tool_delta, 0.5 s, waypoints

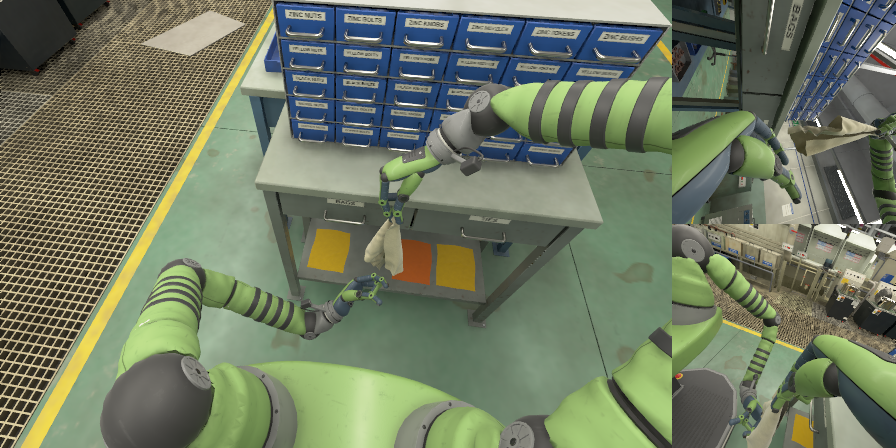R 120 541 393, -4 97 -23, -98 0 18, 0, tips 16 33 146, 14 46 146, 7 36 68. L 112 797 337, 67 -67 -32, -44 0 -90, 19, tips 16 -17 147, 15 -66 144, 6 -36 77. Camera 1554, 0 82 57, 100 0 0

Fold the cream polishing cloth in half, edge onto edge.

R500500500500500500501t499509500i502488494m500500498 L512477508502505502499t499500500i500500499m500500501
